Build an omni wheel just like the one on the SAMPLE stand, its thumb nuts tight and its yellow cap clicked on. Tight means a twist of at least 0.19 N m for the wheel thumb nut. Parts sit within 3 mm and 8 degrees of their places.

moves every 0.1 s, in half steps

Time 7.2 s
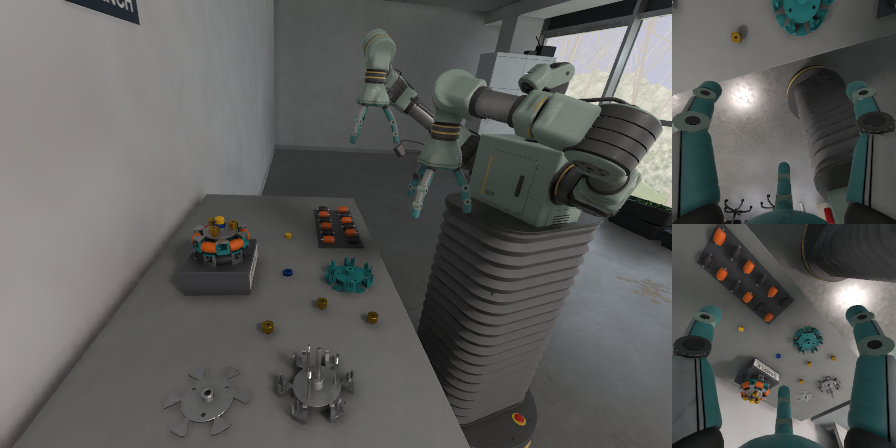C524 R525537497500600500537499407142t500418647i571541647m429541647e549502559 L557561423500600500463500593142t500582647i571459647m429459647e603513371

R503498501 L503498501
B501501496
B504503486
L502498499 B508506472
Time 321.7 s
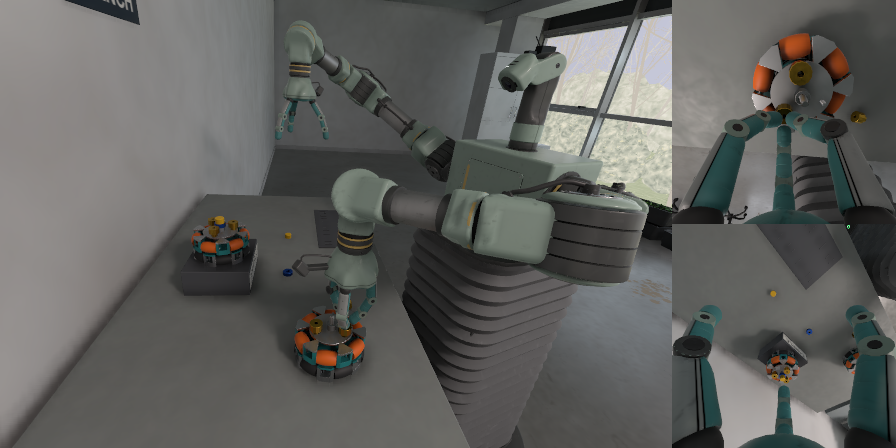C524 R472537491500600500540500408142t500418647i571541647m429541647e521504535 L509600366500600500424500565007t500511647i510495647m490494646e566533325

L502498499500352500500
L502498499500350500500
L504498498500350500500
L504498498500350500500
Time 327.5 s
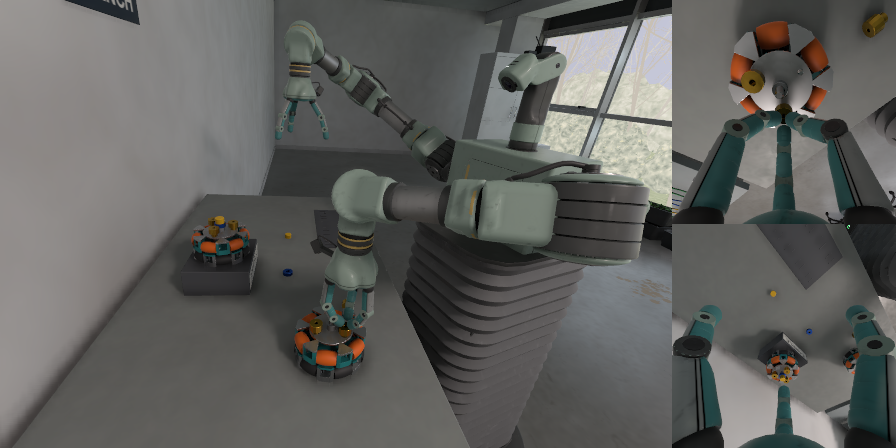C524 R472537491500600500540500408142t500418647i571541647m429541647e521504535 L509600366500600500514500599007t500511646i510494647m490494647e566529326

L503498501500350500500
L504498500500350500500
L504498498500350500500
L504498498500350500500
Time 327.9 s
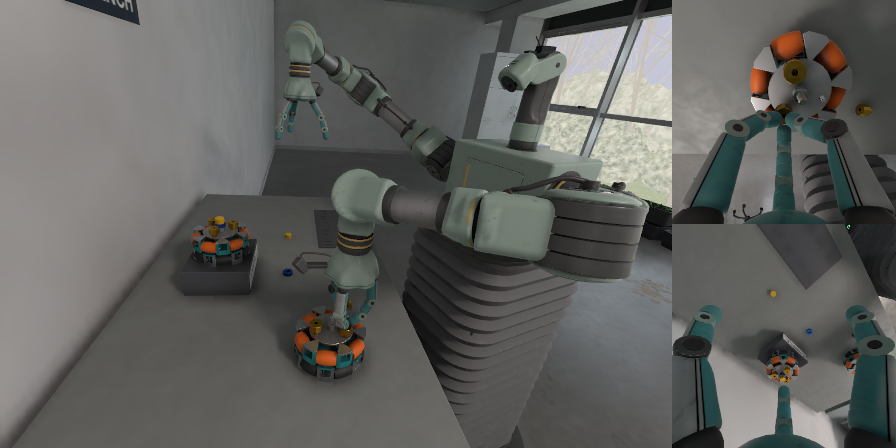C524 R472537491500600500540500408142t500418647i571541647m429541647e521504535 L509600366500600500432500573006t500511646i510494647m490494647e566532325

L504498498500352500500
L502498499500352500500
L504498498500352500500
L502498499500350500500
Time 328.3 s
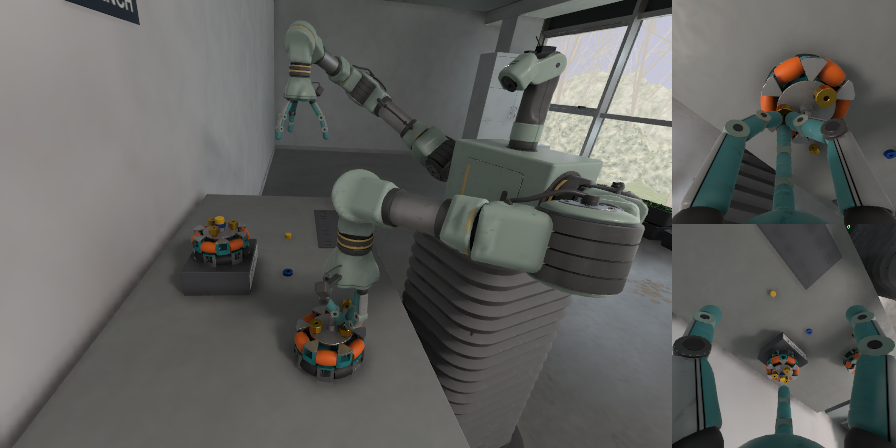C524 R472537491500600500540500408142t500418647i571541647m429541647e521504535 L509600366500600500400500494006t500511646i510494647m490494647e566536324

L504498500500350500500
L504498500500350500500
L502498499500352500500
L502498499500352500500
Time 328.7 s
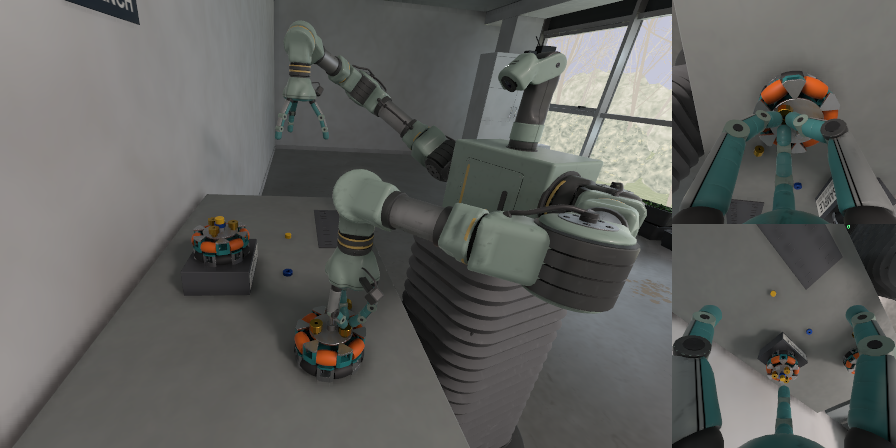C524 R472537491500600500540500408142t500418647i571541647m429541647e521504535 L509600366500600500442500419006t500511646i510494647m490494647e566540323

L502498499500350500500
L504498500500350500500
L504498500500350500500
L504498500500352500500e493542503
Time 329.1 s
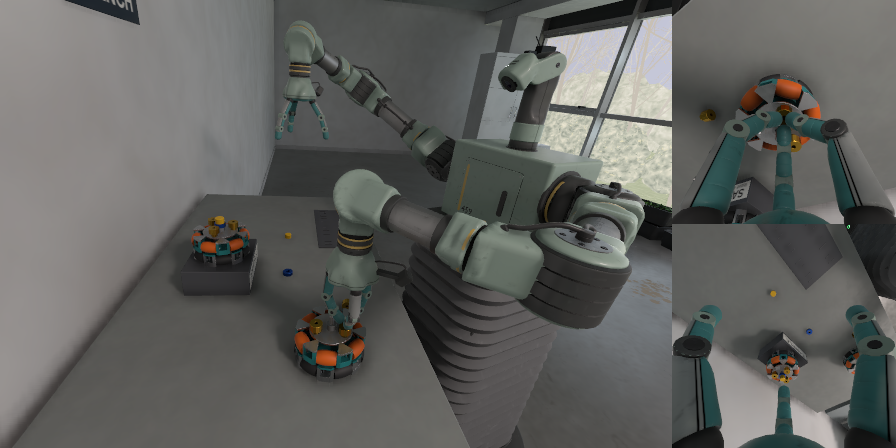C524 R472537491500600500540500408142t500418647i571541647m429541647e521504535 L509600366500600500515500401006t500511646i510494647m490494647e565545323

L502498499500352500500
L502500499502352499500
L502504499500358500500
L504510498500400500500
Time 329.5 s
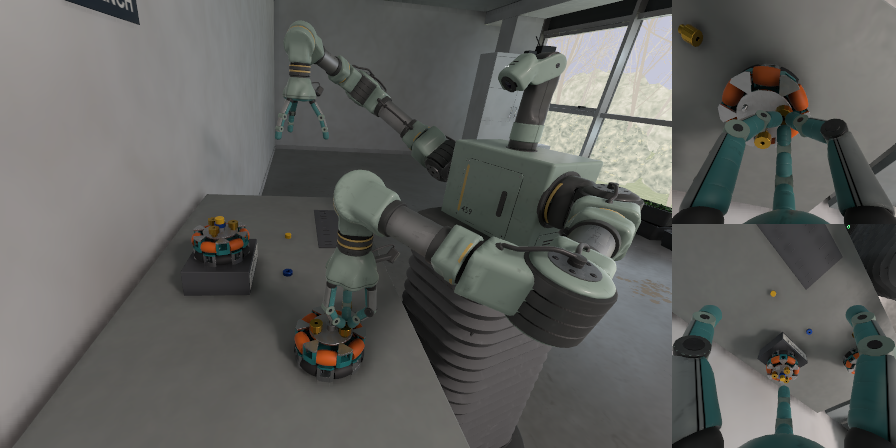C524 R472537491500600500540500408142t500418647i571541647m429541647e521504535 L509600366500600500591500458006t500511646i510494647m490494647e565552324

L504514500500456500500
L504510498501534502500
L504508500500594500500
L504508500500634500500m500499500
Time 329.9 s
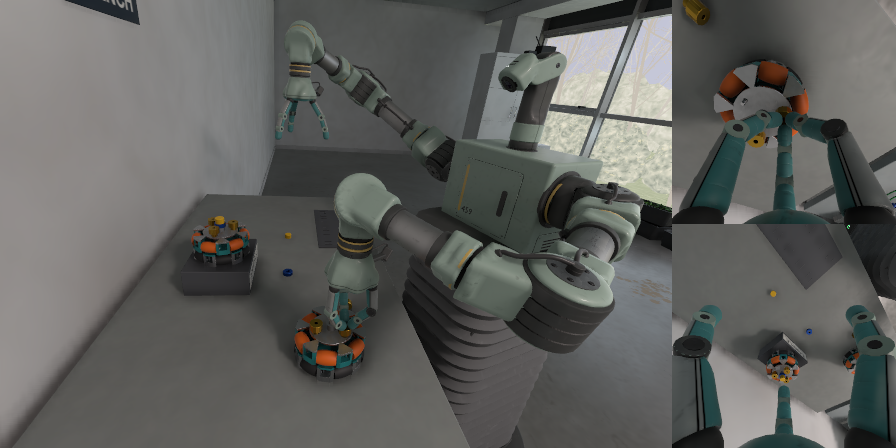C524 R472536492500600500540500408142t500418647i571541647m429541647e521504535 L509601366499600500594501467006t500511646i509494647m490496647e565553324

L504508498500648500500i501500500
L504508498500652500500
L504506498500652500500m501497500
L504506500500652500500t500501501
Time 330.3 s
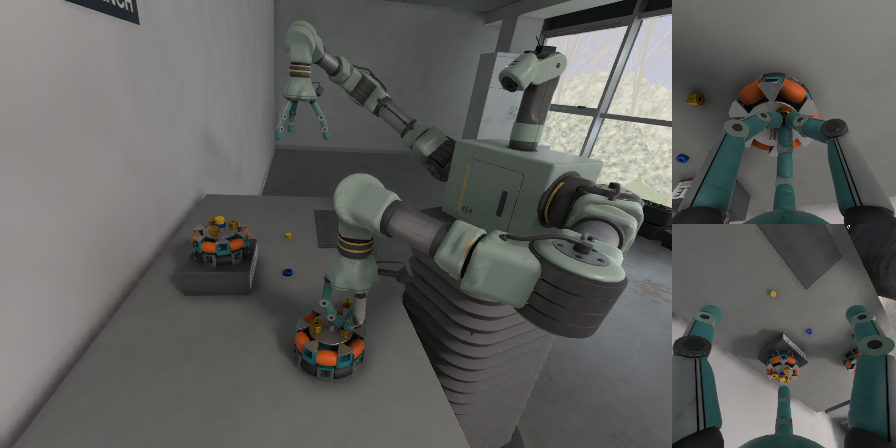C524 R472537492500600500540500408142t500418647i571541647m429541647e521504535 L509602366499600500527501404005t500511646i509494646m490496646e566547323

L504506500500652500500
L504506500500652500500i502500501m501497501
L503506501500652500500
L503506501500652500500m500500501
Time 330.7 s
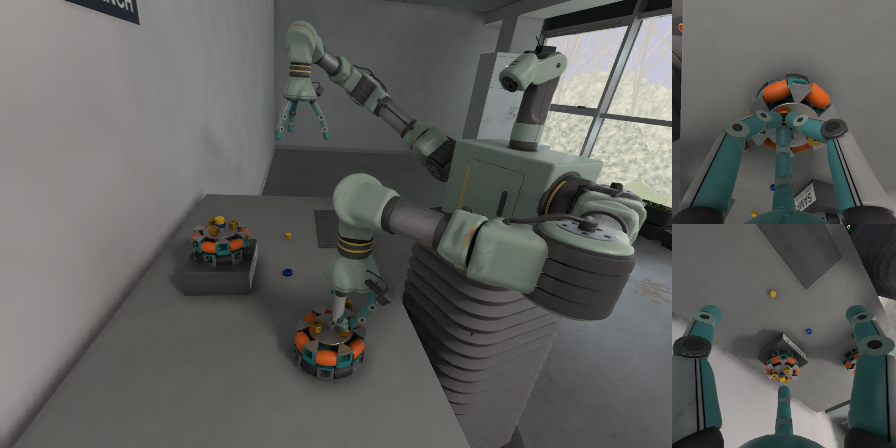C524 R472537491500600500540500408142t500418647i571541647m429541647e521504535 L509602366500600500443500418005t500511646i509495646m491494646e566541323

L503506501500652500500m499500501
L504506500500652500500
L504508500500652500500
L504506500500654500500t500502501m498500501
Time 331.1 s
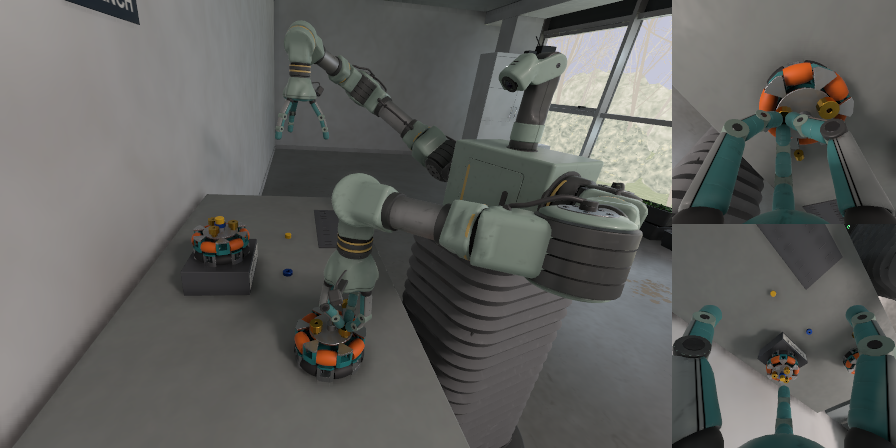C524 R472537491500600500540500408142t500418647i571541647m429541647e521504535 L509602366500600500400500492005t500511646i510495646m492494646e566537324

L504506500500654500500i501499501
L504506500500652500500m497500501
L504506500500652500500
L504508500500652500500
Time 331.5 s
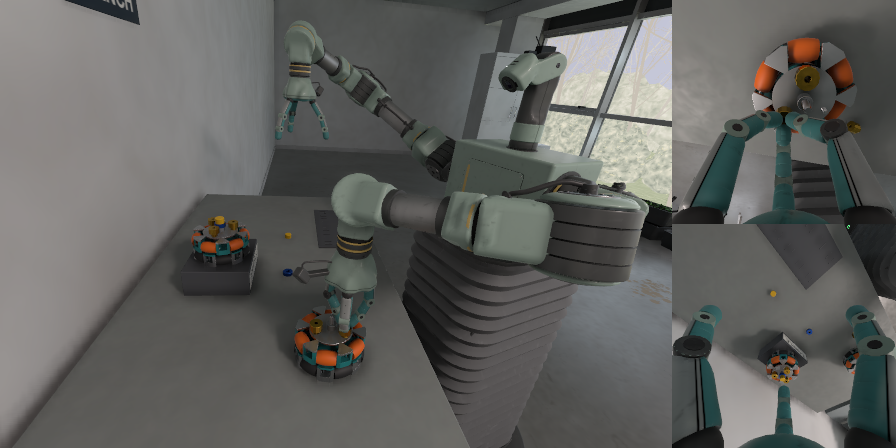C524 R472537491500600500540500408142t500418647i571541647m429541647e521504535 L509602366499600500431500572005t500511646i509495646m491494646e566533325

L504506500500652500500m497500501
L504506500500652500500m497500501
L506506499500652500500
L506506499500652500500i502500502
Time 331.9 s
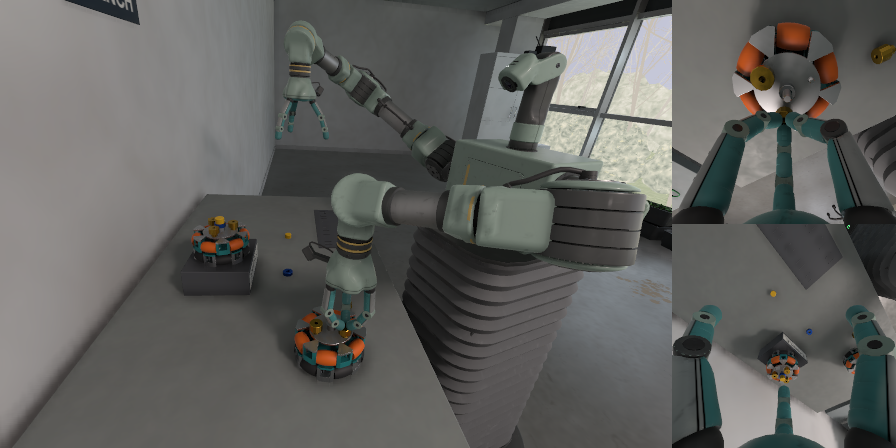C524 R472537492500600500540500408142t500418647i571541647m429541647e521504535 L508602366499600500512500599005t500511646i509494646m491495646e566529326

L506506499499652498500t500503502i503500502m497499502
L506506499499652498500
L506508499499646498500m498498501
L504508500500604500500t500500499i504502501
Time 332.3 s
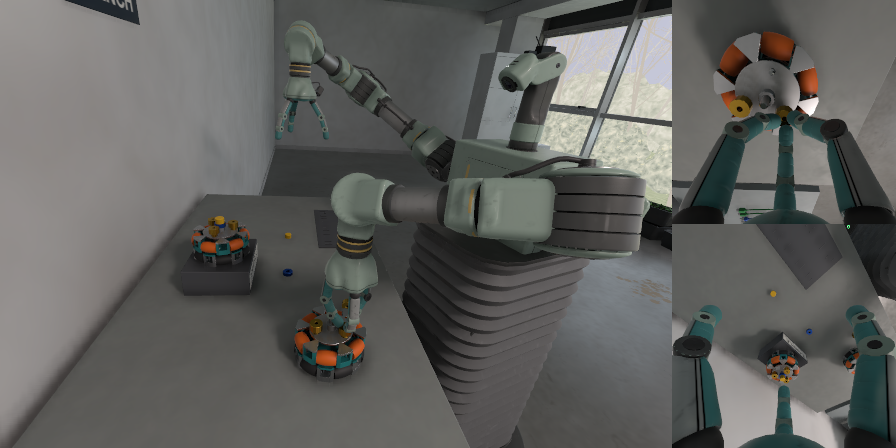C524 R472536492500600500540500408142t500418647i571541647m429541647e521504535 L509601366499600500584500554009t500513648i508491647m489497647e566527327

L505508502500556500500t500498499m499496501
Lt500498499m500496501
Li506504501m501495501
Li506504501
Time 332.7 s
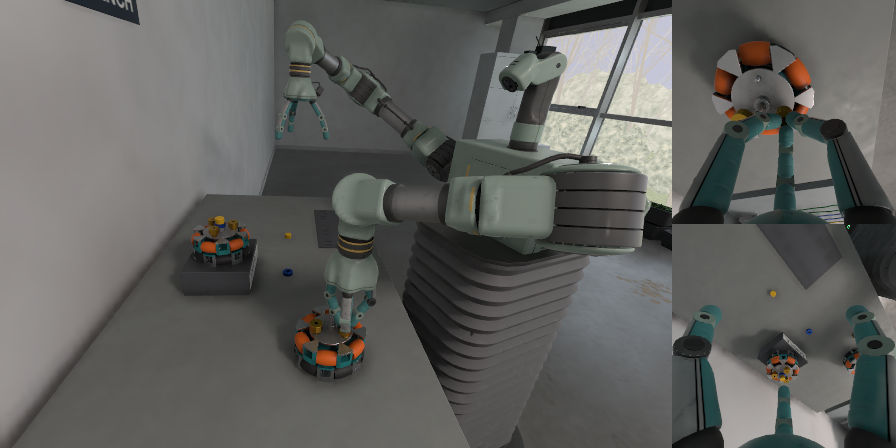C524 R472536491500600500540500409142t500418647i571541647m429541647e521504535 L509602366499600500594501533007t500511647i508493647m488496647e566526327

L504504500501500497500t500504500i509502501m498493501
L504492505501488497500t500512500i517495501m489488501
L502478510502472499500t500515499i522491500m484485500
L503470521500444500500t500512500i520490500m484487500
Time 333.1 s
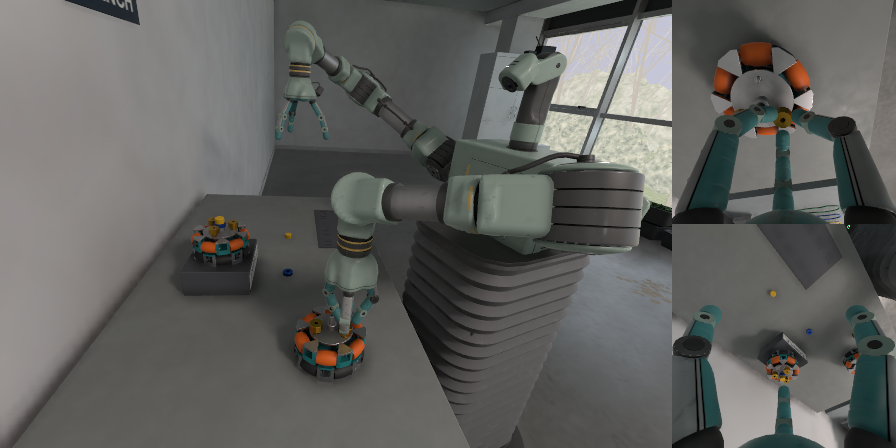C524 R472537491500600500540500408142t500418647i571541647m429541647e521504535 L509601366500600500592500539029t500521647i522493647m481487647e566526327

L505470529501420502500t500506500i507494500m494498500
L507480534500404500500i497497500m500503500
L507488534500398500500i493500500m503505500
L506496535500396500500
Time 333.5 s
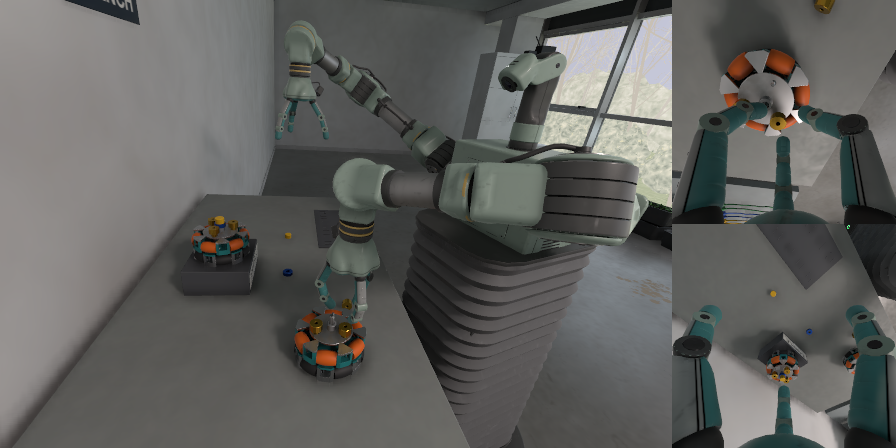C524 R472536492500600500540500408142t500418647i571541647m429541647e521504535 L509597372500600500561500579041t500527647i527486647m475485647e564524329

L506502535500394500500e483522510
L506506537502394499500
L506506537502394499500i499500500
L506508537500394500500
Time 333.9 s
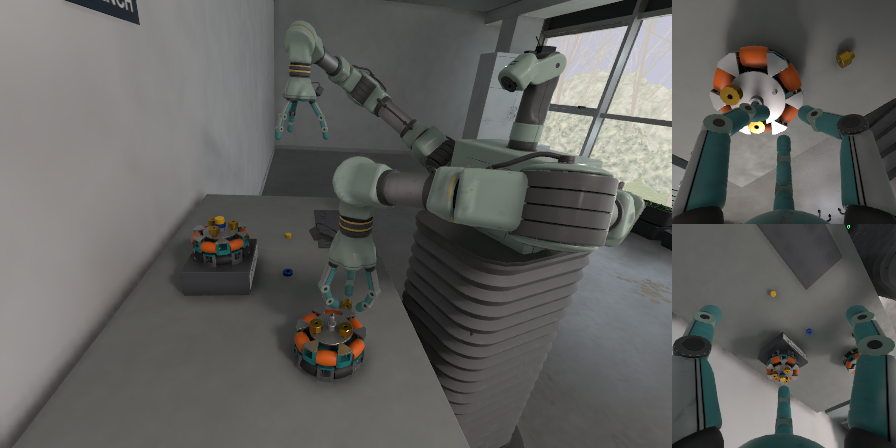C524 R472537491500600500540500408142t500418647i571541647m429541647e521504535 L510598378500600501503499600038t500527647i524487646m477486647e562527331

L506508535500394500500
L506510537500394500500
L506512537500394500500
L506512537500394500500
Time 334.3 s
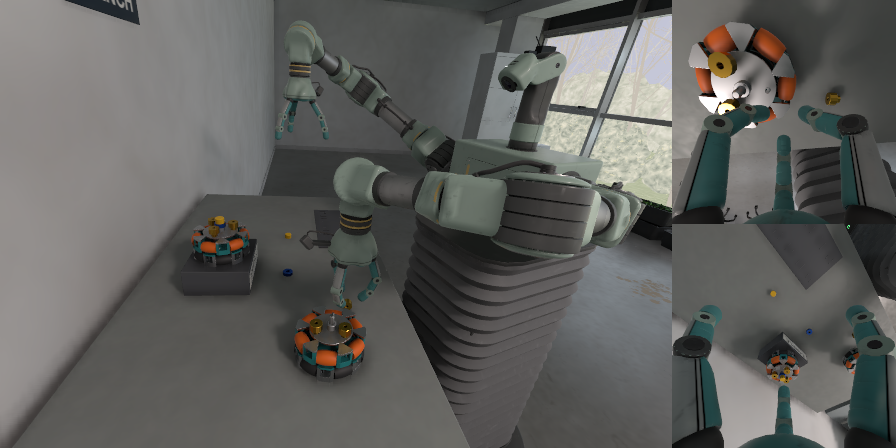C524 R472537492500600500540500408142t500418647i571541647m429541647e521504535 L510600384500600500450500587038t500527647i524487646m477486647e559531334

L506514535500394500500
L506514535500396500500
L506516535500396500500
L506518537500394500500
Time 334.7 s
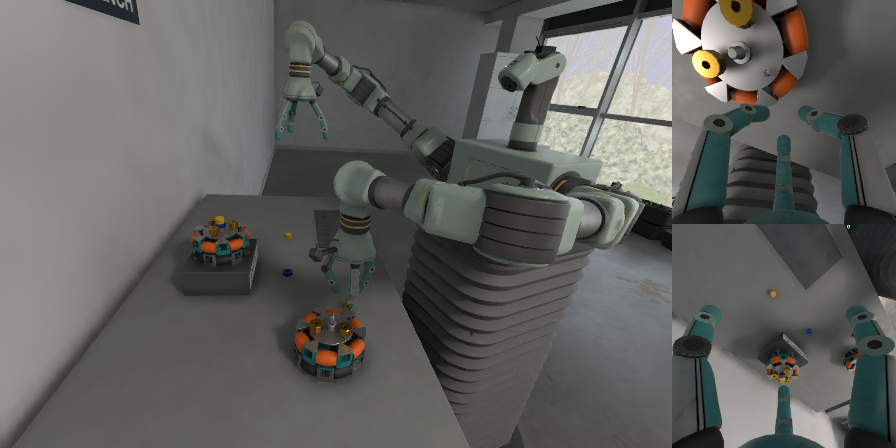C524 R472537491500600500540500408142t500418647i571541647m429541647e521504535 L511603391500600500406500534038t500527647i524487646m477486647e555536336

L506518537500394500500
L506518537500394500500
L506518535500394500500
L504520536500394500500
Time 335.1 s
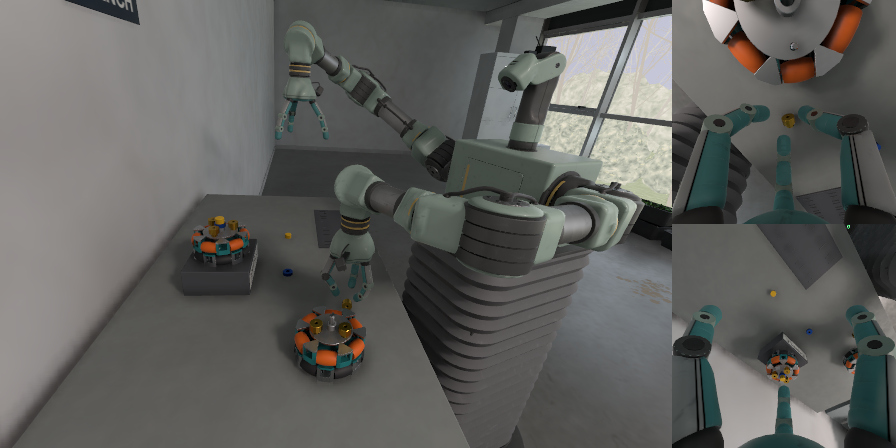C524 R472537491500600500540500408142t500418647i571541647m429541647e521504535 L511606397500600500404500472038t500527647i524487646m477486647e552541340

Re495502494 L506522535500394500500e483552524
L506522537500394500500
L506524537500396500500
L506524535500398500500
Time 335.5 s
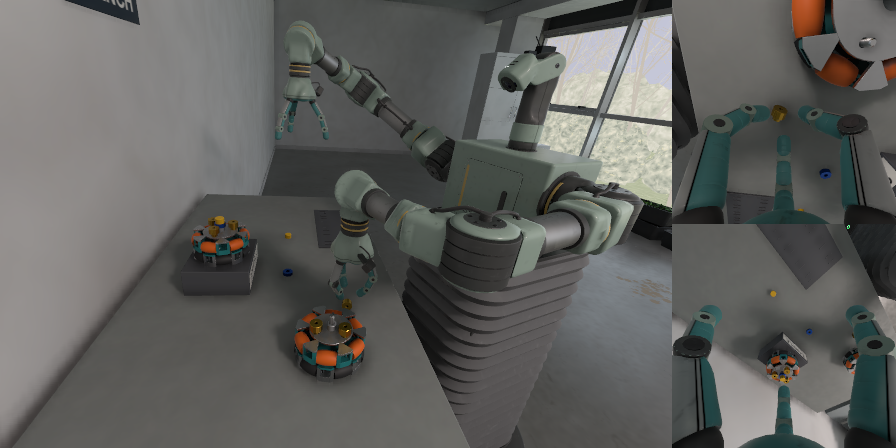C524 R472537491500600500540500408142t500418647i571541647m429541647e521504535 L512610404500600500439500421038t500527647i524487646m477486647e550550344

L505526533500402500500
L506522526500418500500
L503516521501438502500
L503508512500464500500
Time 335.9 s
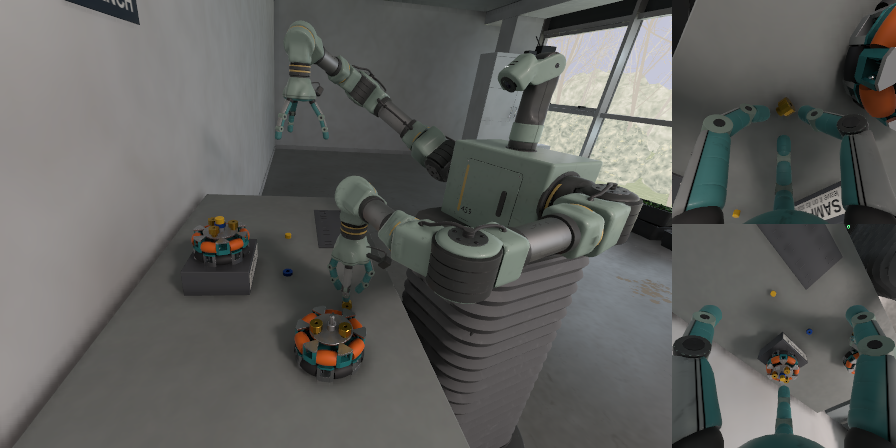C524 R472537492500600500540500408142t500418647i571541647m429541647e521504535 L512615409500600500486500401038t500527647i524487646m477486647e548557348

hold
hold
hold
L505512496499498503500
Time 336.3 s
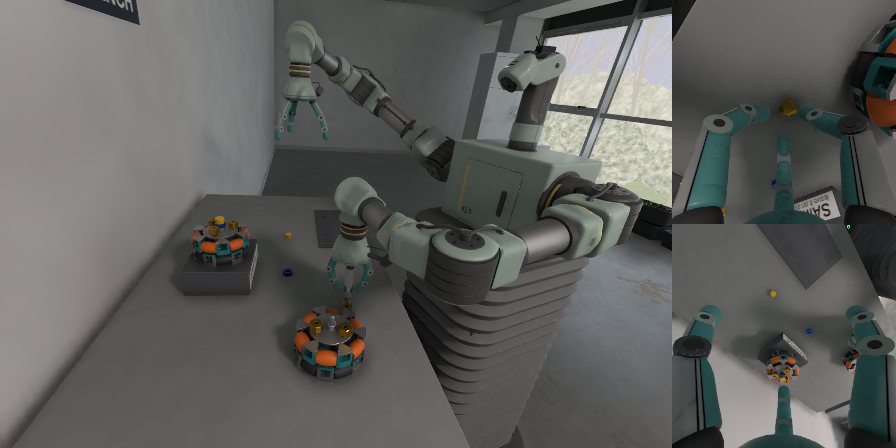C524 R472537491500600500540500408142t500418647i571541647m429541647e521504535 L512615410500600500493500400038t500527647i524487646m477486647e548558349

L506528493
L506542493
L505540496500498500500
L503528496
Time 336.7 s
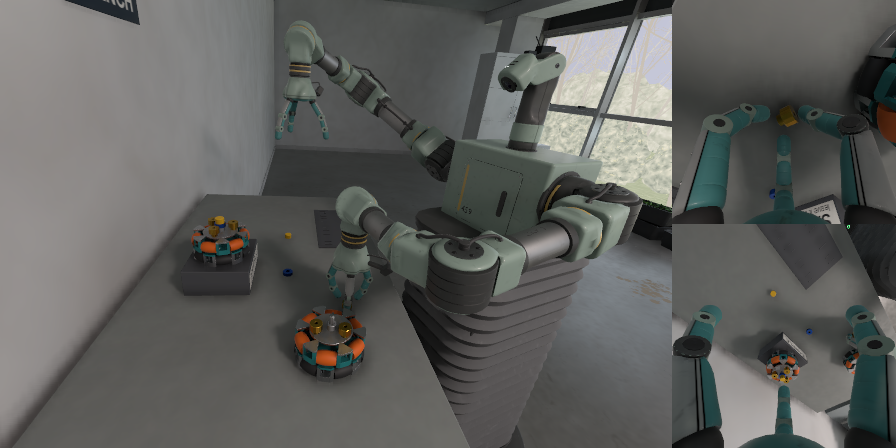C524 R472537491500600500540500408142t500418647i571541647m429541647e521504535 L513621409500600500494500400038t500527647i524487646m477486647e548562348

hold
hold
hold
Lt500495500i497502500m503502500
Li496502500m504503500
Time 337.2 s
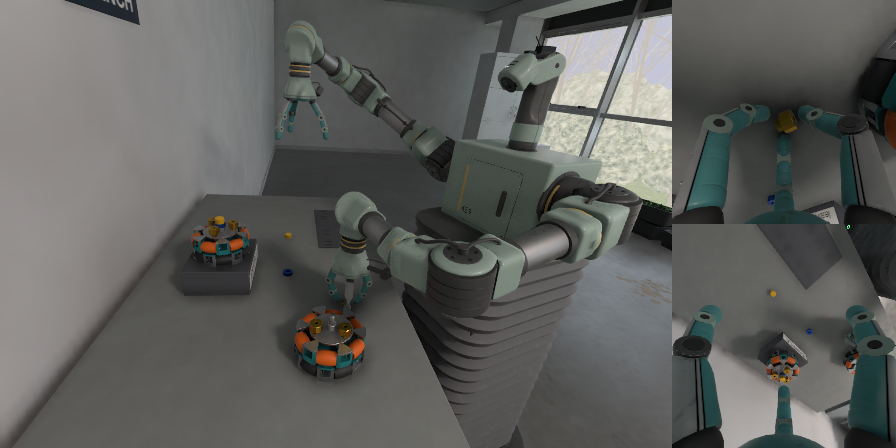C524 R472537492500600500540500408142t500418647i571541647m429541647e521504535 L513623409500600500495500400037t500526647i523487646m477487647e549563348

Lt500494500i496502500m504503500
Lt500494500i496502500m504503500
Lt500495500i496502500m504502500
Lt500494500i496502500m505502500
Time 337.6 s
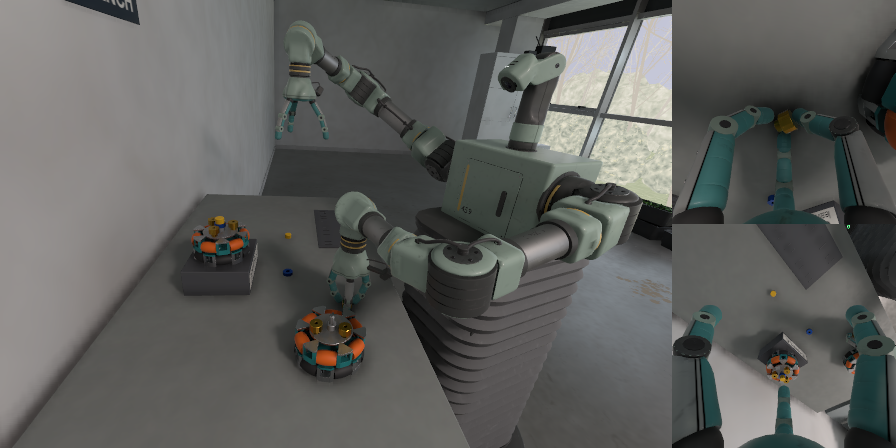C524 R472537491500600500540500408142t500418647i571541647m429541647e521504535 L513623409500600500495500400025t500519647i518489647m482490647e549563348

Lt500494500i496502500m505502500
Lt500494500i496502500m505503500
Lt500497499i497502499m503502499
Lt500493495i491506495m509506494
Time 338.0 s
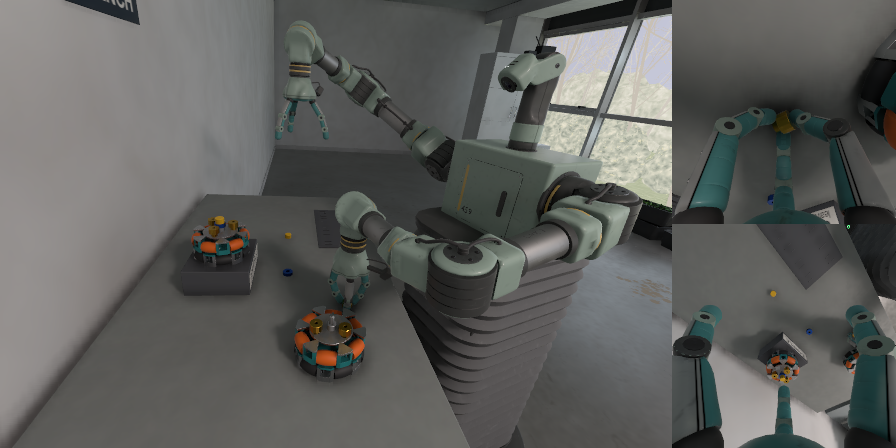C524 R472537491500600500540500408142t500418647i571541647m429541647e521504535 L513623409500600500495500400019t500516648i516490647m485490648e548563348

Lt500488493i486509492m515510491
Lt500486492i485510491m516511490
Li487509492m513510492
hold
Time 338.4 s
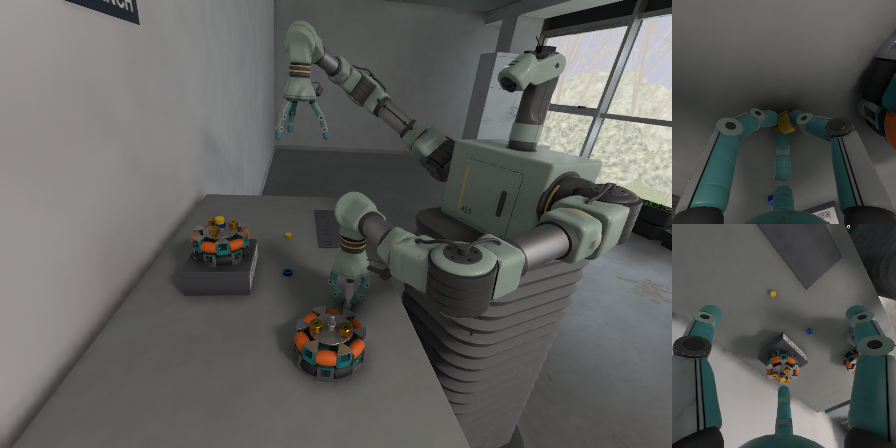C524 R472537491500600500540500408142t500418647i571541647m429541647e521504535 L513623409500600500495500400015t500515646i513491645m487491646e549563348

hold
Rt500508500i493496500m507496500 L502480495506524504500i488509493
Rt500512500i490494500m510494500 L498464487512548507500
Rt500511500i490494500m510494500 L495444480518574514500
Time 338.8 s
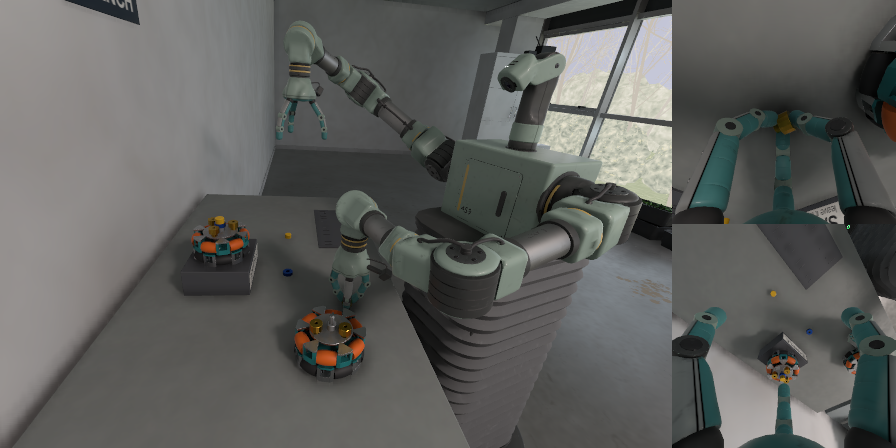C524 R472537492500600500540500408133t500425647i565537647m435537647e521504535 L512621408498600503483503401015t500515646i513491645m487491646e549562346

R506498493t500509499i491495499m509495499 L494434478519586517500i488510493m512511493
R513504467492500497500t500506500i491495500m509495500 L493428477519592522500
R523514436484500494500t500505500i491495500m509495500 L493426477519594526500
R534524400475500490500t500505500i490494500m510494500 L493430477518594529500
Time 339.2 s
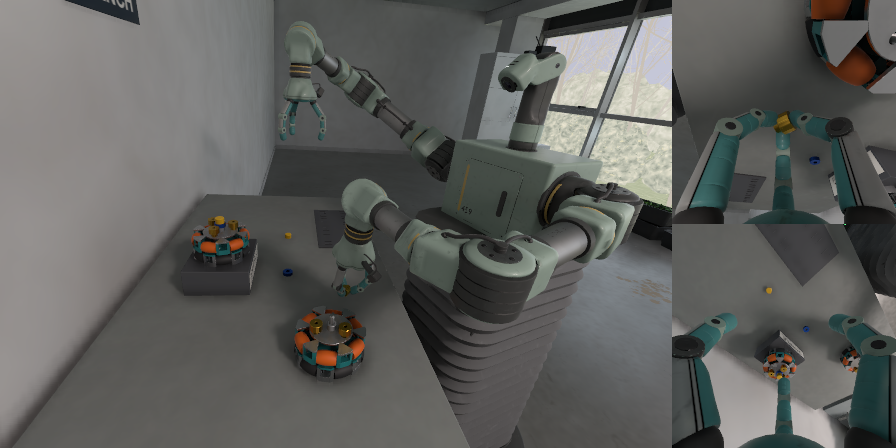C524 R473538487501600496540496409110t500435647i553531647m446531647e520506534 L511610405492598517436508424015t500515646i513491645m487491646e555555336

R542530374469500486500t500507500i490494500m510494500 L493432477515592533500i489510493m511512492
R547532361466500485500t500508500i490494500m510494500 L494434478514588533500
R549532355464500484500t500508500i490494500m510494500 L494434478513584536500
R550532357464500484500t500508500i490494500m510494500 L495436480509580538500
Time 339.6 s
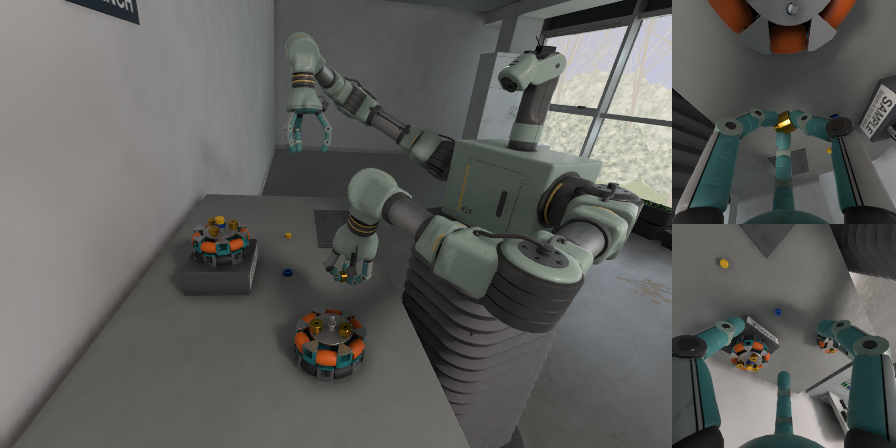C524 R480543464509597478539477411086t500444647i542524647m458524647e512515530 L509598402486594532405497468015t500516647i513492645m487492646e561551328

R549534355464500484500t500508500i490494500m510494500e454558455 L495438480508576540500
R549534355464500484500t500509500i489494500m511494500 L496440482506574541500
R549534355464500484500t500511500i489494500m511494500 L497442479507572543500
R549534355464500484500t500512500i490495500m510495500 L495440480506570546500
